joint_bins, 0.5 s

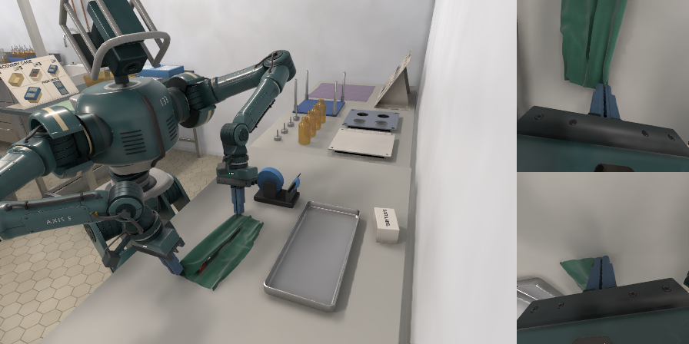R joints 88 60 -92 117 91 -71 -43, 422 -192 908, 10 27 -96, -98 -14 -15, 2. L joints 114 32 -120 124 -94 52 9, 383 62 906, 18 -22 -96, -98 -15 -15, 2. Torso joints 354. Base. Camera 933 -485 1440, -57 67 -48, 77 63 -5

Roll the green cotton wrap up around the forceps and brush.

126 133 128 136 118 135 131 27 129 126 126 134 113 128 141 31 128 128 128 128
